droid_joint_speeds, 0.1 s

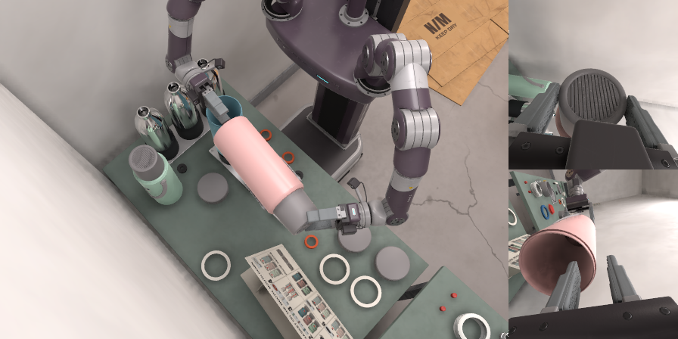R joints 10 44 16 104 -92 -90 106, 459 -33 536, 13 99 -1, 0 1 100, 38. L joints 48 41 43 77 -86 -89 109, 500 339 482, 79 -61 0, 0 0 100, 93. Torso joints 830. Base. Camera 754 446 1574, -22 -27 -94, -71 70 -4

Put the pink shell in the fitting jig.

[-0.28, 0.02, -0.01, -0.05, 0.27, 0.08, 0.04, 0.59, 0.00, 0.00, 0.00, 0.00, 0.00, 0.00, 0.00, 0.43, 0.000, 0.000, 0.000, 0.00]
